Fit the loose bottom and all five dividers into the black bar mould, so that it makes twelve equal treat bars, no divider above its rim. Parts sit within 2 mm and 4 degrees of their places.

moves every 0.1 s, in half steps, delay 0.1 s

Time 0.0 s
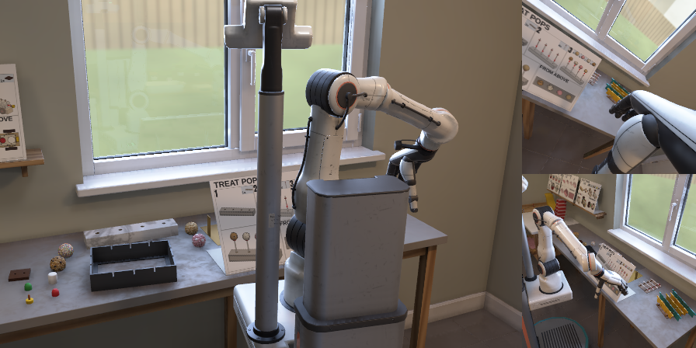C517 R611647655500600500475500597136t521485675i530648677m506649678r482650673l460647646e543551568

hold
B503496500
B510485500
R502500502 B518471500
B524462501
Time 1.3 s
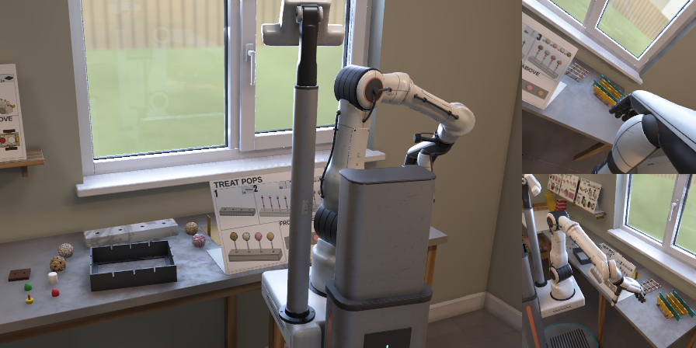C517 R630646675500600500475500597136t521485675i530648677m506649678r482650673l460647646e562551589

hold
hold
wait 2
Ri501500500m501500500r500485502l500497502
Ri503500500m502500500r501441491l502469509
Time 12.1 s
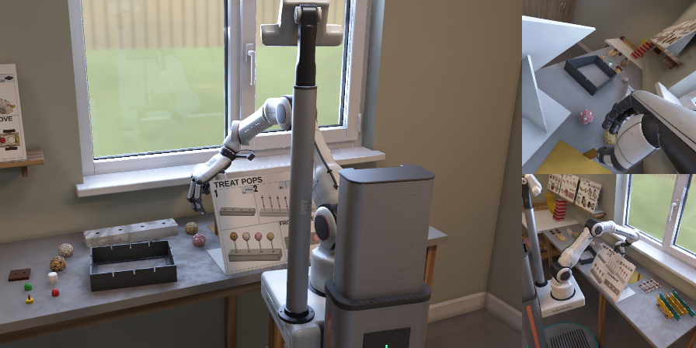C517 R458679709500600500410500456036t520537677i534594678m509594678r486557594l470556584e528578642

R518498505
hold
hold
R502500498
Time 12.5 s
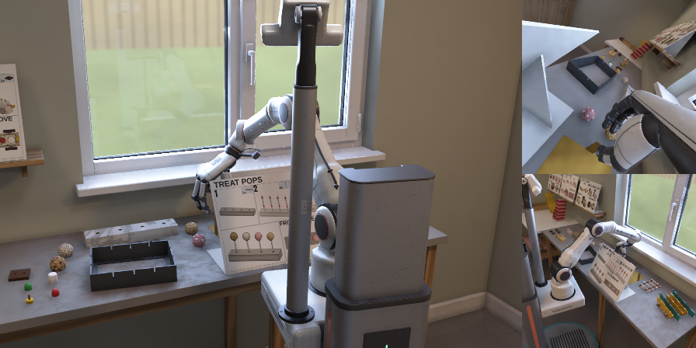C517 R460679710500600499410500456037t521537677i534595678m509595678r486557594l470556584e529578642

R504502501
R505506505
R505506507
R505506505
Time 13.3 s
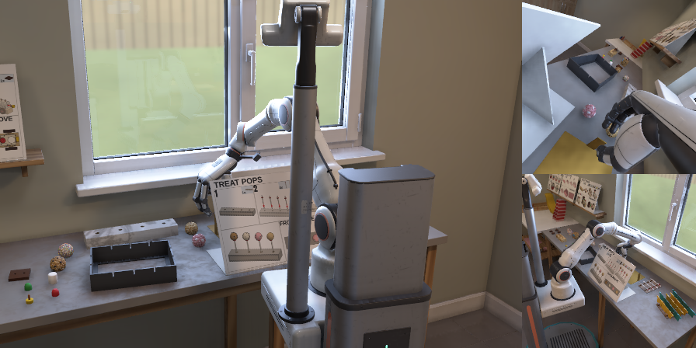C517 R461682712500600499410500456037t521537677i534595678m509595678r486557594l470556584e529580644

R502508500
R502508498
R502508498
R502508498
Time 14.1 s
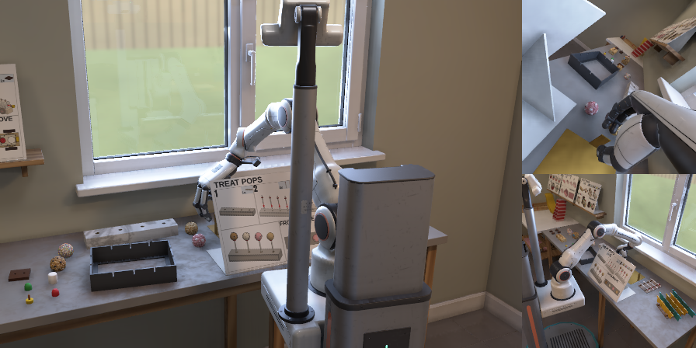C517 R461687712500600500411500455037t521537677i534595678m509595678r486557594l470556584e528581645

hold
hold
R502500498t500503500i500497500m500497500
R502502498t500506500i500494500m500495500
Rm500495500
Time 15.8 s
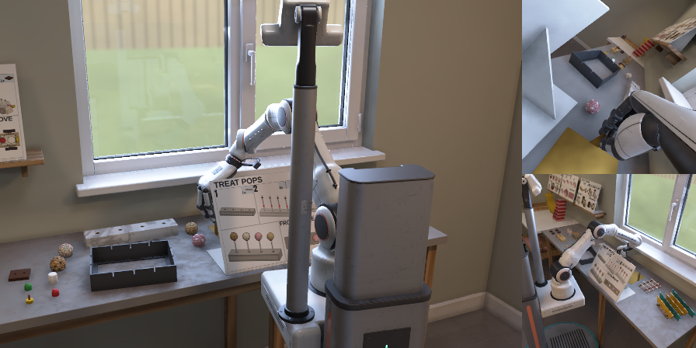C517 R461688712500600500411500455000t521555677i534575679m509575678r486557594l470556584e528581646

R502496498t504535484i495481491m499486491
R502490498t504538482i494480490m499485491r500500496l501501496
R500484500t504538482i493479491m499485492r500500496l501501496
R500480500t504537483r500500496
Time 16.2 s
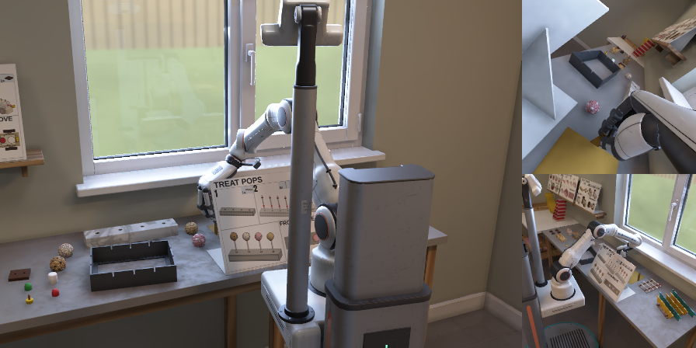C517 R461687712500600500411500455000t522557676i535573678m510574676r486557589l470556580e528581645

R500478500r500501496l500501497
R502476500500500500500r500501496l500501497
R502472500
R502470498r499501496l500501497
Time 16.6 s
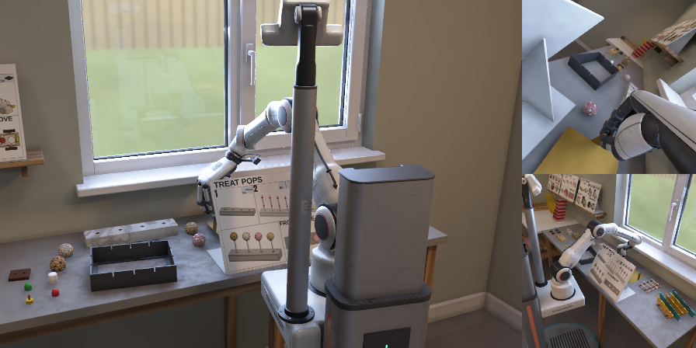C517 R461682712500600500411500455000t521557676i531573679m511574676r486558584l470558576e529580644

R502474498
R502480498r499501497l500501497
R502488498
Rt506538482r500502498
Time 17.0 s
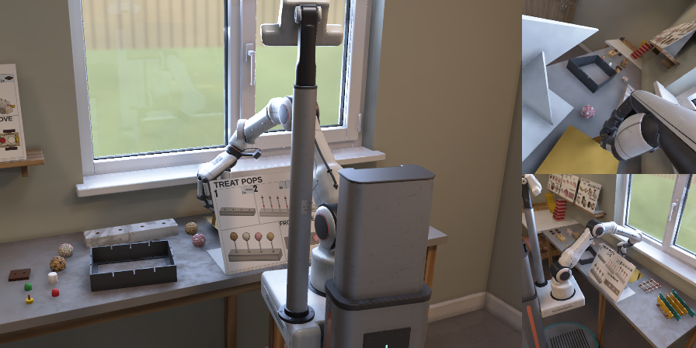C517 R461678712500600500411500455000t521556676i531573679m511574676r486559580l469559573e529579643

hold
hold
R500496498503500496500
R500496498505500493500
R499494496506500489500
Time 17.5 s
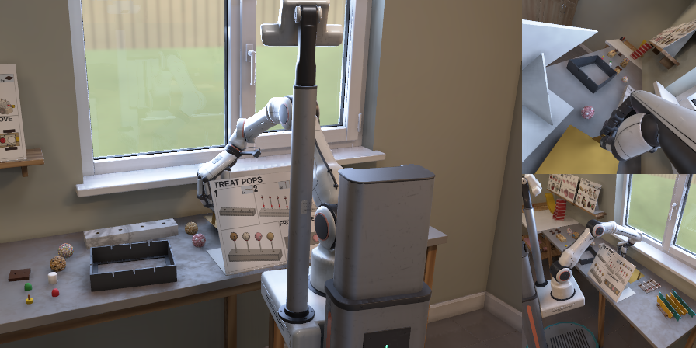C517 R461678712501600500411501455000t521556676i531573679m511574676r486560579l469559572e529578643

R499494496508500487500
R499494496508500487500
R501494496508500487500
R500494498508500487500
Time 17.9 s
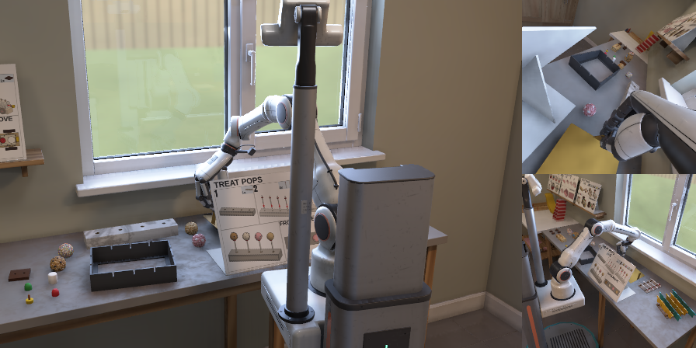C517 R461678712511599506411513455000t521556676i531573679m511574676r486560579l469559572e527577641

R498494498506500487500
R500494498505500491500
R501496496505500495500
R501496496503500496500
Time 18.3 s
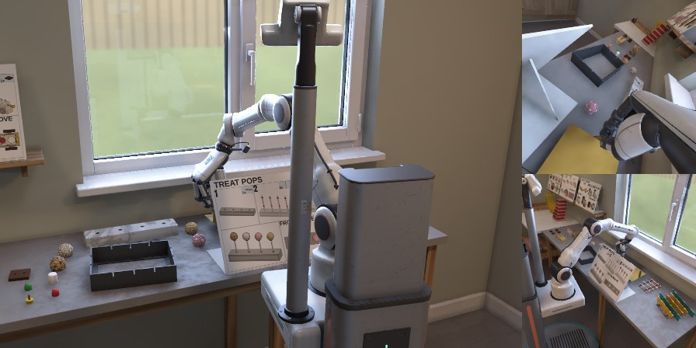C517 R461678712517598509412519456000t521556676i531573678m511574676r486560579l469559572e525577639

hold
hold
hold
hold
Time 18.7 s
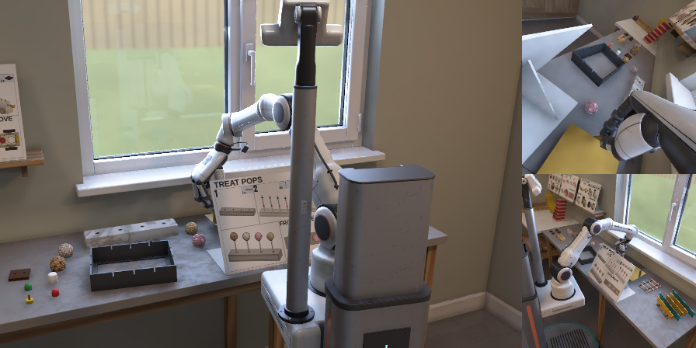C517 R461677712518598509412520456000t521556676i531573678m511574676r486560579l469559572e525577639

hold
hold
R502484500
R502468500
R502454500
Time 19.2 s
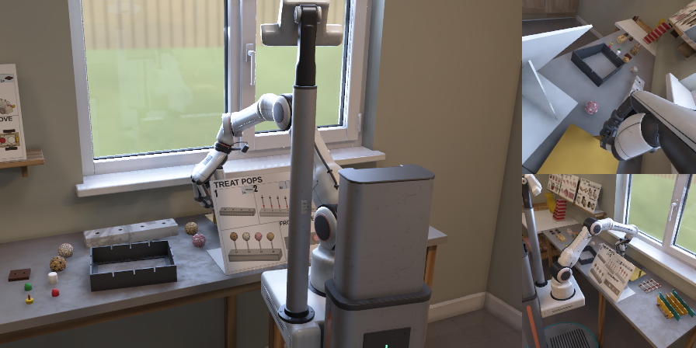C517 R461675712518598509412520456000t521556676i531573678m511574676r486560579l469559572e526576639

R496448497
R477452489503500496500
R457464474505502495500
R449476464505504493500
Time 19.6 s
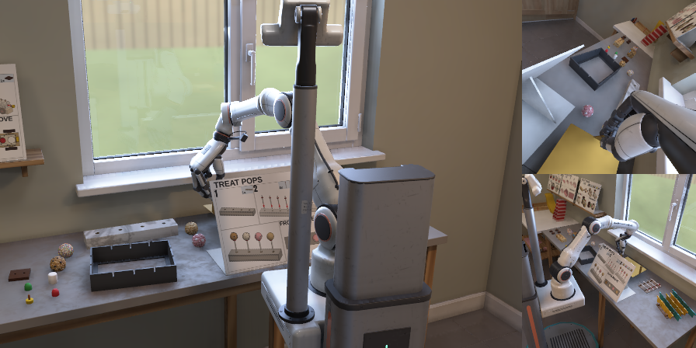C517 R457666710519598510412521457000t521556676i531573678m511574676r486560579l469559572e524575636

R449482462505504495500
R447488464505504497500
R449490464
R450492467502502500500
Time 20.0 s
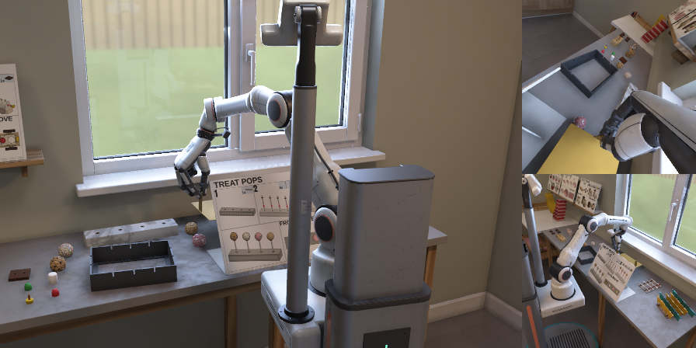C517 R445663703522597511412525460000t521556676i531573678m511574676r486560579l469559572e520574632

R452490469502502500500
R450492467
R448494466500502500500
R448496466
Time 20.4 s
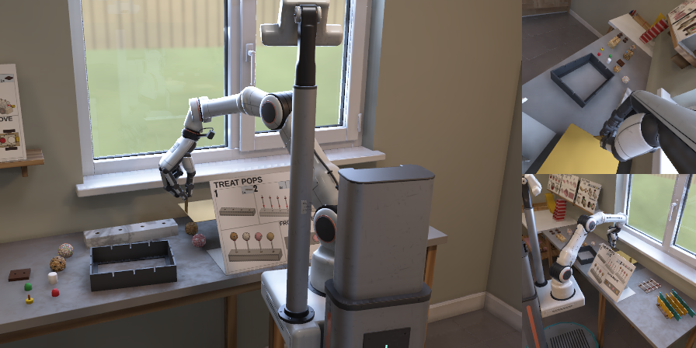C517 R434662696522597511411525461000t521556676i531573678m511574676r486560579l469559572e515576630

R446494466502502500500
R446494466
R448492466502502500500t506539482i498481492m497485493r500501500
R450496467
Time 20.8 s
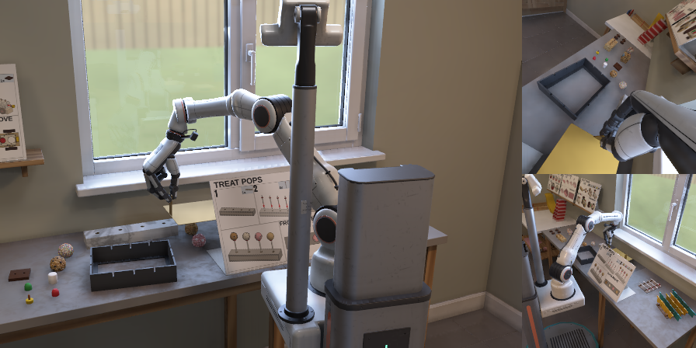C517 R421662688522597511411525463000t521556676i531573678m511574676r486560579l469559572e509578628

R452496467
R451496465500502500500i495486494
R449496460i495488495
R451496461502502500500
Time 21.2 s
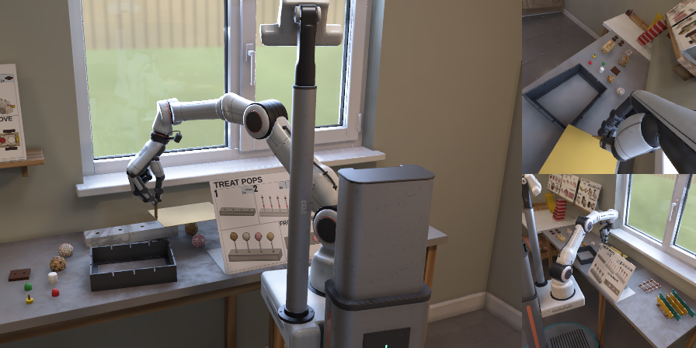C517 R410662681523597510410525464000t521556676i536572678m510574677r486561580l469559572e503582627

R455498459502504500500t506540481i495486494
R455496459502504500500
R456496457
R458496456502504500500
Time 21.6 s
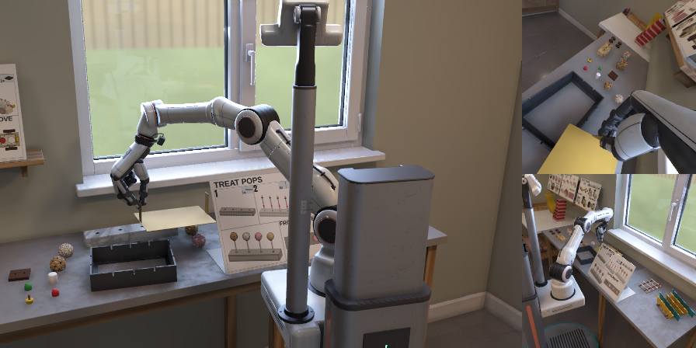C517 R398662671523597510409525466000t522556676i536572678m510574677r486561580l469559572e498585624

R460496452502506500500
R463496450500506498500
R461496448500504500500
R463496448502506500500
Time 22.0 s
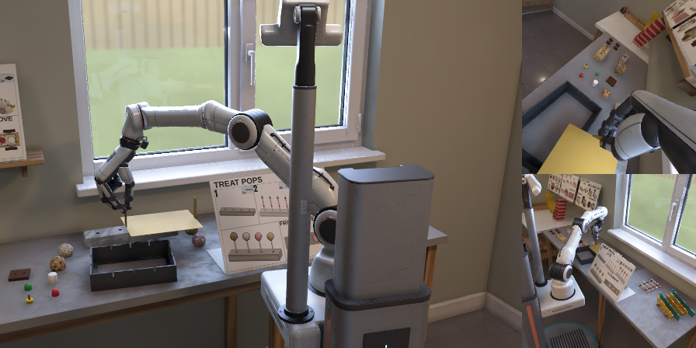C517 R389662662523597509408525470000t522556676i536572678m510574677r486561580l469559572e493587620

R465496448502506500500
R468498445500506500500
R474502446
R474500442502504500500t507540481
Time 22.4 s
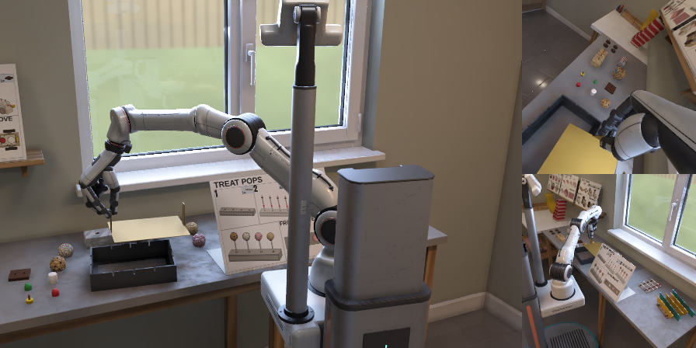C517 R381662651523597508407525474000t522556676i536572678m510574677r486561580l469559572e490589615

R474500440502506500500
R482506441
R488514442500502498500
R493514450500502500500
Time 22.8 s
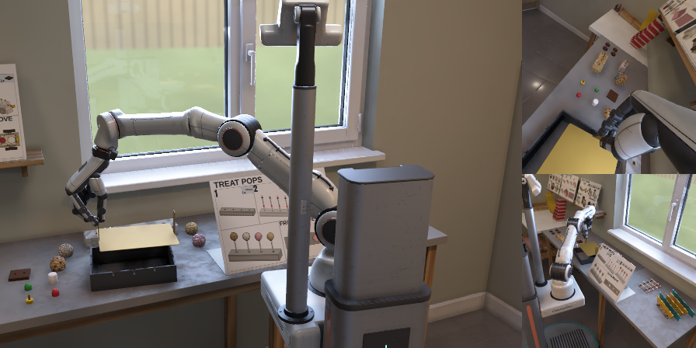C517 R376664638524597508406525477000t522556676i536572678m510574677r486561580l469559572e488588609

R496512457500502500500
R499506467t508540481i494485494
R501504476500502498500
hold
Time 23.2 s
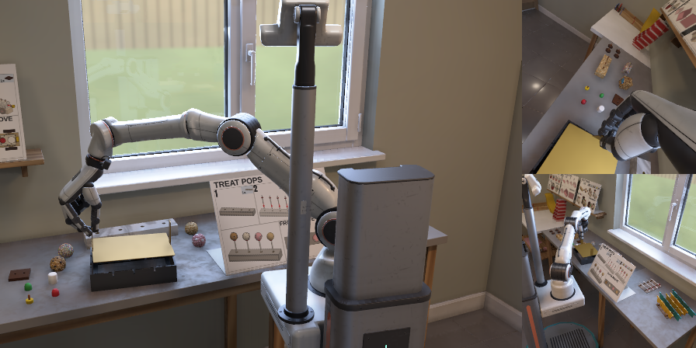C517 R374667630523597507406524478000t522556676i535573679m510574677r486561580l469559572e489586606

R503498496i495483492m497485493
hold
hold
Ri494484493m499488494
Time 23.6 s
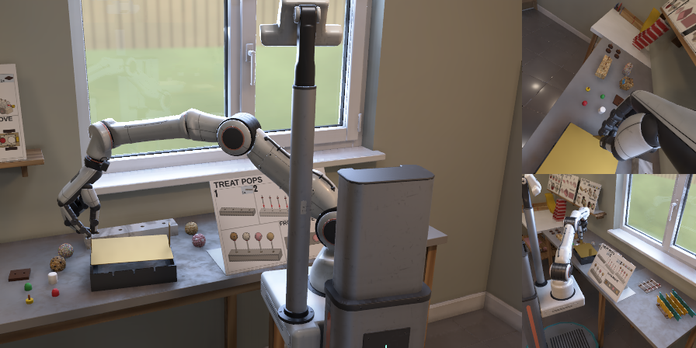C517 R374667629524597507406525478000t522556676i535573678m508574677r486561580l469559572e489586606

R504498501500500500500
R504500503498498502500
R506500503498498502500i495481492
R506502501500500502500
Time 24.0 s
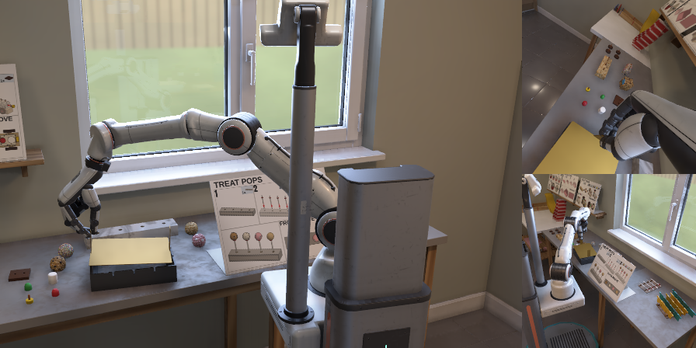C517 R374668629522597506405523477000t522556676i533574679m508574677r486561580l469559572e489586606

R506504499
R506506499500500500500
R504506499
R502508498500500500500
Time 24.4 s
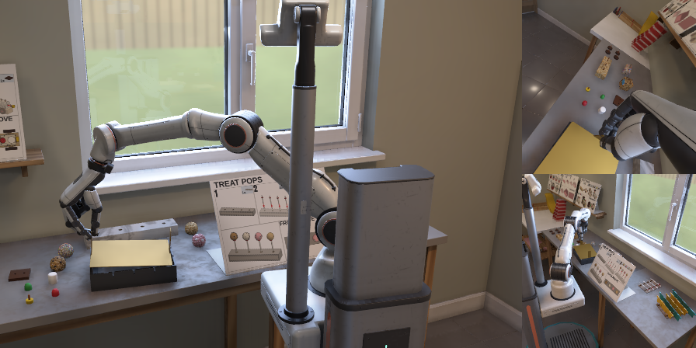C517 R375670629521598505405521477000t522556676i534574679m508574677r486561580l469559572e490584606

R502508498m499489495
R504508499
R504506499
hold
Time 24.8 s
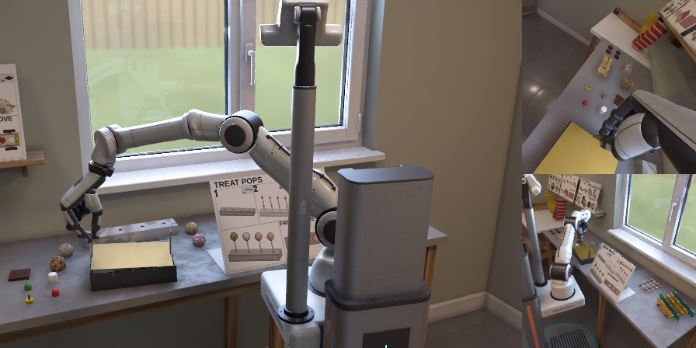C517 R375672629521598505405521477000t522556676i534574679m507574677r486561580l469559572e490585607

Rt507539481m500490495
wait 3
R500498500500498500500
R498498500
R498498500500498500500
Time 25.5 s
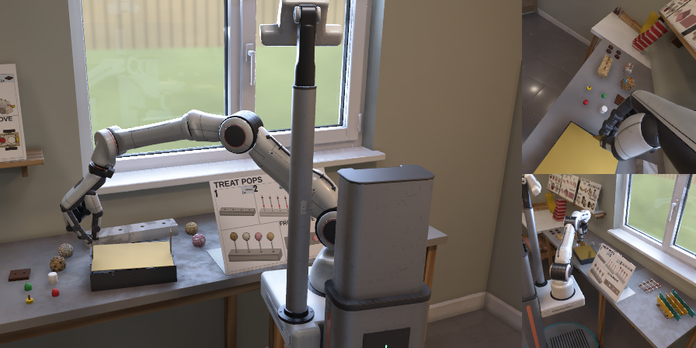C517 R375673629520598505405521477000t522557676i534574679m507574677r486561580l469559572e490585607

R500496498
R502494498500498498500
hold
R502496498502498500500
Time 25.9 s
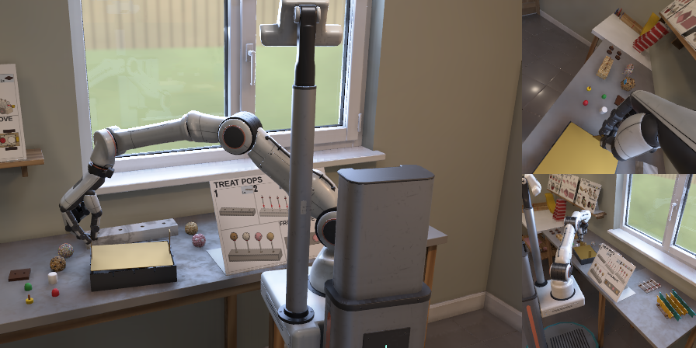C517 R374672629521598505405521475000t521557676i534574679m507574677r486561580l469559572e489586607

R502498498502498500500
R502496498i495480491
hold
hold
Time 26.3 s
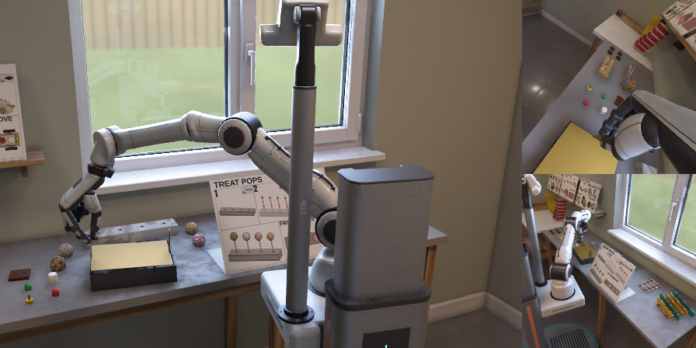C517 R374672629520598506406521475000t522556676i535573679m507574677r486561580l469559572e489586607

Rt506539481i494482492
R504498499
R508500499
R510502499502500500500
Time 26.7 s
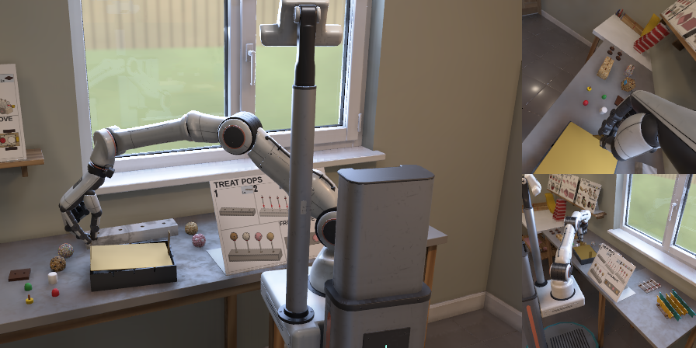C517 R374673629520598506405521475000t522557676i535573678m507574677r486561580l469559572e490585607

R508502501
R506504499
R507506497
R502496498
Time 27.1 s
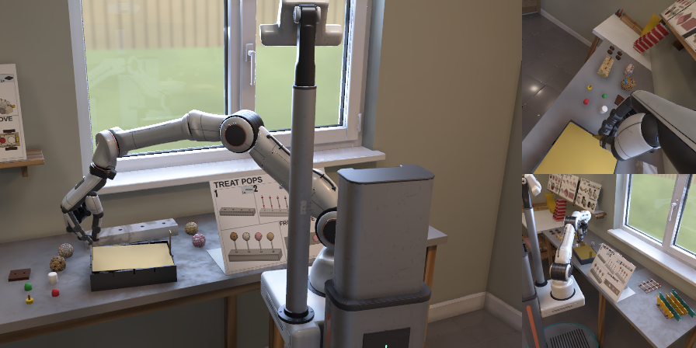C517 R375674630519598507405520475000t522557676i535573678m507575677r486561580l469559572e490584607

R505496497t505538482i493481492
hold
Ri494480491
Ri495478490
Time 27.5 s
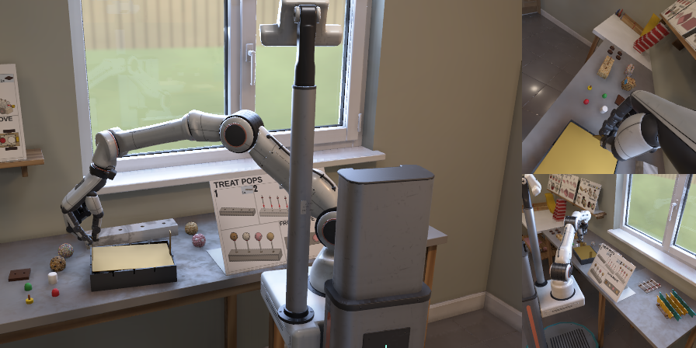C517 R375673629519598506405520475000t521557676i532574679m507575677r486561580l469559572e490584607

hold
R504496499i496477489
R506496499502502500500i501472487m501489495
R504498499504504501500t505538482i499474488
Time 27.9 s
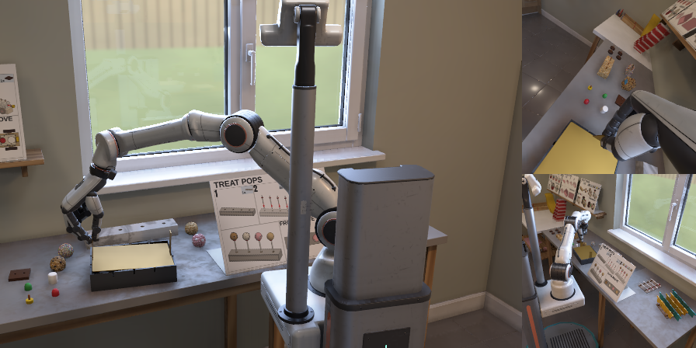C517 R375673630519598507405520476000t524556676i538572678m508574677r486561580l469559572e491584606

Ri492484494
R504498499502502498500t501539482i493483493m499489495
R504500501i494481492
R504502499
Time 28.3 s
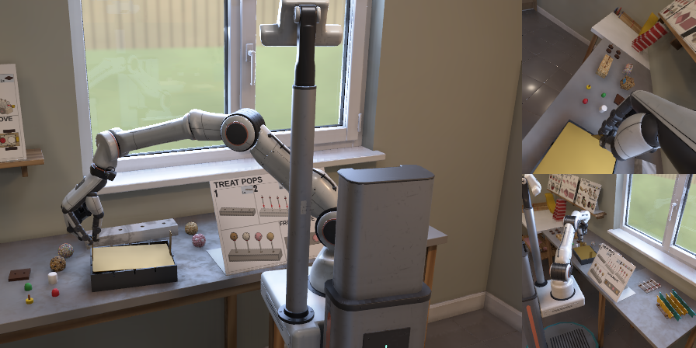C517 R375673630519598508405520478000t523557676i535573679m509575678r486561580l469559572e491583606

R502506498
R502512498
R502516500
R504492499
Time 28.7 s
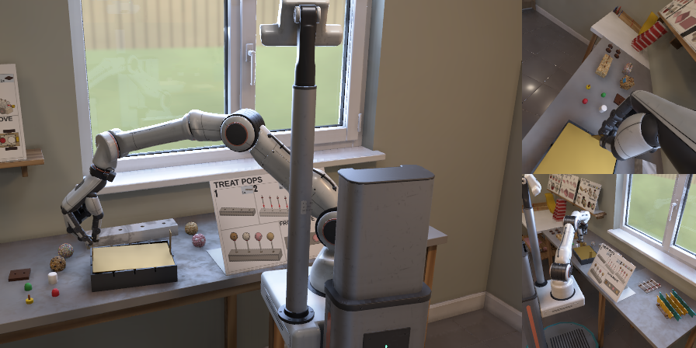C517 R375675630519598508405520478000t522557676i535573679m509575678r486561580l469559572e490584606

hold
hold
hold
hold
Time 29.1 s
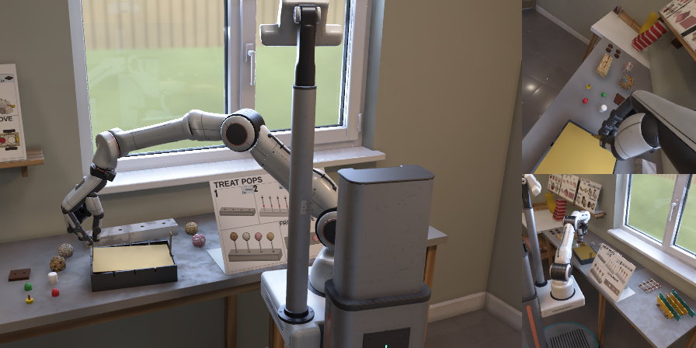C517 R375674630519598508405520478000t523557676i535573679m509575678r486561580l469559572e491583606

hold
R504496501502500498500
R506496501504504499500
hold
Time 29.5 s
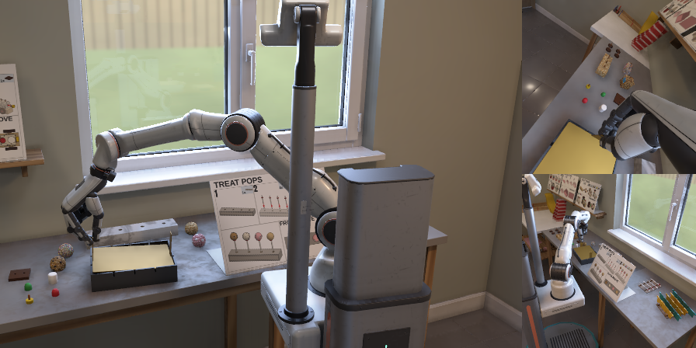C517 R376674630519598509404520480000t523557676i535573679m509575678r486561580l469559572e491583605

R502496498502504498500
hold
R502498498
R504502499
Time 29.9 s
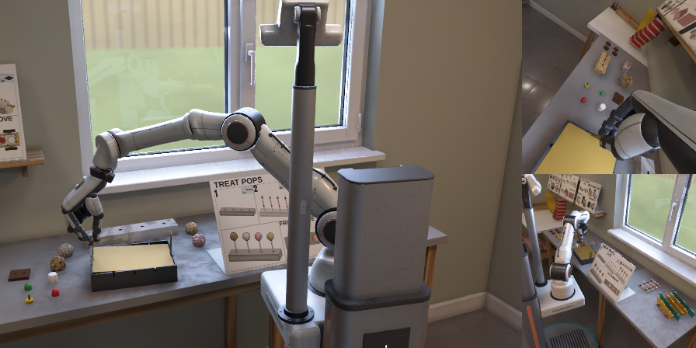C517 R375674630519598509404521481000t523557676i535573679m509575678r486561580l469559572e491582605

R502504500502500498500
R502506500
R502508498
R502510498
